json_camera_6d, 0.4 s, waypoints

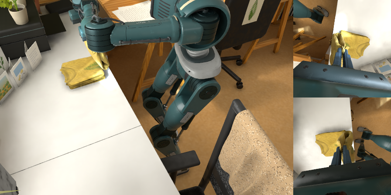R -287 -308 1248, 2 69 72, 89 -34 31, 7. L -230 -228 1180, -6 57 82, -89 34 -29, 7. Base. Camera 931, 1 -66 -75
{"right": {"position": [-0.287, -0.308, 1.248], "rotation": [-0.461, -0.633, 0.622, 0.887, -0.343, 0.308], "gripper": 0.007}, "left": {"position": [-0.230, -0.228, 1.180], "rotation": [0.443, 0.753, -0.487, -0.895, 0.338, -0.292], "gripper": 0.007}, "base": [0.000, 0.000, 0.000]}

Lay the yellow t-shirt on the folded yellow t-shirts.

{"right": {"position": [-0.364, -0.221, 1.295], "rotation": [-0.419, -0.650, 0.634, 0.901, -0.386, 0.200], "gripper": 0.004}, "left": {"position": [-0.311, -0.139, 1.224], "rotation": [0.427, 0.758, -0.493, -0.903, 0.381, -0.197], "gripper": 0.004}, "base": [0.000, 0.000, 0.000]}
